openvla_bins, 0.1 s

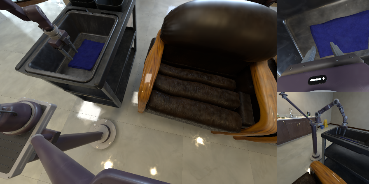R -469 -269 662, 0 37 93, 24 -90 35, 60. Camera 1360, 0 -36 -93

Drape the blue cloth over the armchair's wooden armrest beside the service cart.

129 128 129 128 128 128 139
